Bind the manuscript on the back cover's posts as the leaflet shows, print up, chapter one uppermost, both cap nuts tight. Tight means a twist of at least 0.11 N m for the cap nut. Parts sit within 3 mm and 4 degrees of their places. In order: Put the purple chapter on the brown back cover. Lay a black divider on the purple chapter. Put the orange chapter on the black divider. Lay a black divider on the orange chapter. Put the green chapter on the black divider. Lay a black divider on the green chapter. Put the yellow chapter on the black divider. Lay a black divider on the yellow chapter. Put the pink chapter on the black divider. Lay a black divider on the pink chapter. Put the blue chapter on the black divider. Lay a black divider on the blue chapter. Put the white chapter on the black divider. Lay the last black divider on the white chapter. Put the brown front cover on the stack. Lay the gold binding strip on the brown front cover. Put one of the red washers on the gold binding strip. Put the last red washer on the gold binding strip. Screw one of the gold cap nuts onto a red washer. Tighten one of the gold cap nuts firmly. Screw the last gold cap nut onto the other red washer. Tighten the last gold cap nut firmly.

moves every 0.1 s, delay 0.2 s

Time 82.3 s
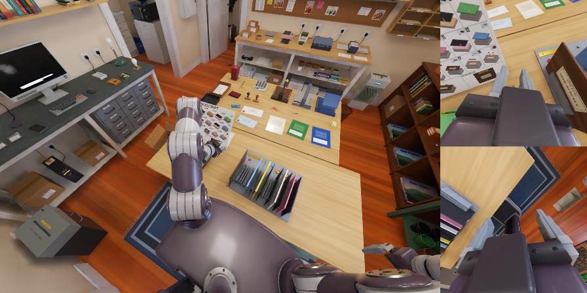C554 R631651242500600500540500408094e591538237 L507684391552558563564522426030e477584356 E533554

L543484468488482501500
L541484461490483499500
L539485455490485498500
L534487450491489498500
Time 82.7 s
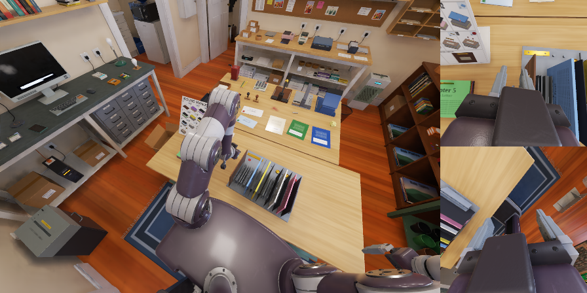C554 R631651242500600500540500408094e591538237 L526679379532575558582509443030e507569343 E533554

L530489446492494498500
L527492444493501499500
L523495444495507500500
L516502451496510502500
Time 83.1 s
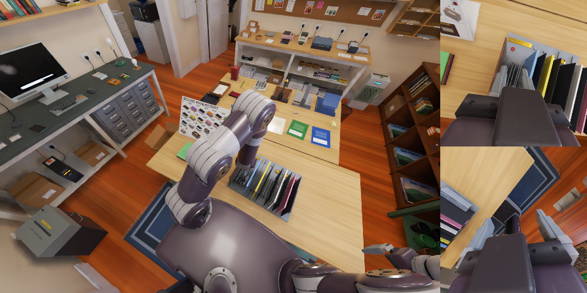C553 R631652242500600500540500408094e590538237 L541673357524581553591500458030e522558322 E533554

L508508463496510503500
L503510478497507502500
L499509491498503502500
L499506498
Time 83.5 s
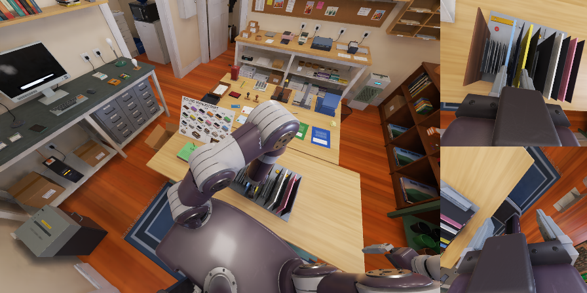C553 R631652242500600500540500408094e591538238 L549672338527585545586499450030e529556308 E533554

L499503500500501500500
hold
hold
hold
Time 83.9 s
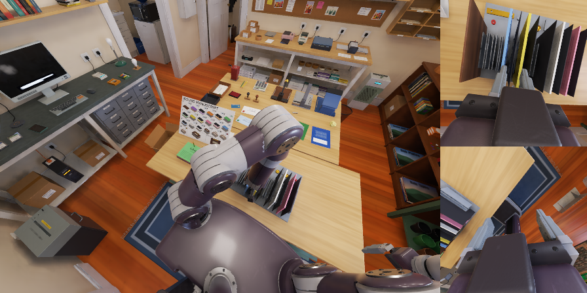C553 R631651242500600500540500408094e591538237 L549675333527587542584500446030e530557306 E533554

hold
hold
L498500500
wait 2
L499501500
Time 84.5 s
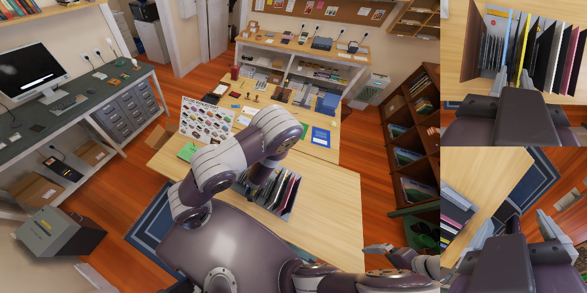C553 R631652242500600500540500408094e591538237 L549675333527587542584500446030e530557307 E533554

hold
L504510508500500500482
L513526522
L518535530
L518536530
L512528522
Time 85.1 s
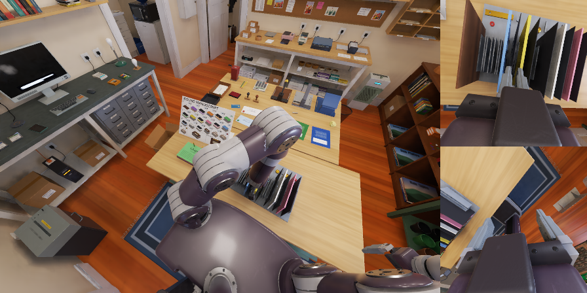C553 R631651242500600500540500408094e591538238 L552680338527587542584500446012e533562311 E533554

L505516510
L500506502500500499488
hold
hold
